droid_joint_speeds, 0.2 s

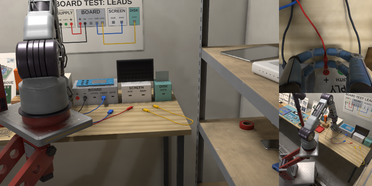R joints -53 53 103 0 24 -84, 554 442 841, 0 0 -100, -73 68 0, 4, tips 19 -10 130, 18 10 130, -18 11 131, -18 -11 131. Torso joints 518. Base. Camera -303 -957 1437, 68 66 -33, 69 -72 -3

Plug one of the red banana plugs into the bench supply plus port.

[0.00, 0.02, -0.06, 0.00, 0.04, 0.00, 0.97, 0.000, 0.000, 0.000, 0.000, 0.000, 0.000, 0.000, 0.000, 0.000, 0.000, 0.005, 0.000, 0.000, 0.000, 0.000, 0.00]
